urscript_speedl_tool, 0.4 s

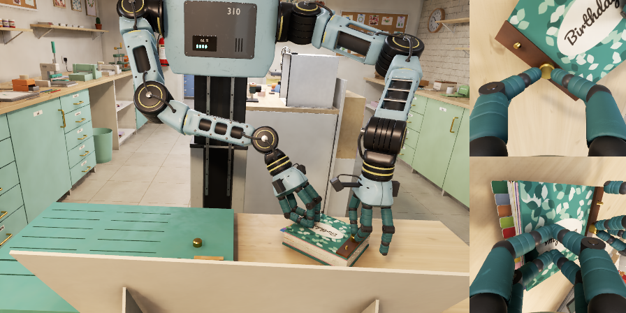R 197 394 679, 51 77 -39, 61 -64 -46, 0, tips 18 0 127, 19 7 132, -19 8 133, -19 1 128. L 300 378 606, 0 100 0, 0 0 100, 10, tips 18 11 130, 19 -15 131, -19 -56 131, -19 56 131. Base. Camera 441, 1 33 94, 100 -4 0

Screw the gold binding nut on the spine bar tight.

speedl(in_tool([0.000, 0.000, 0.000, 0.00, 0.00, 0.00]), a=5) # right
rq_move(255) # right
set_thumb([0.000, 0.000, 0.000]) # right
set_index([0.000, 0.000, 0.000]) # right
set_middle([0.000, 0.000, 0.000]) # right
set_ring([0.000, 0.000, 0.000]) # right
speedl(in_tool([0.000, -0.007, 0.000, -0.01, 0.00, 0.35]), a=5) # left
rq_move(255) # left
set_thumb([0.000, 0.000, 0.000]) # left
set_index([0.000, 0.000, 0.000]) # left
set_middle([0.000, 0.000, 0.000]) # left
set_ring([0.000, 0.000, 0.000]) # left
set_base([0.000, 0.000, 0.000])
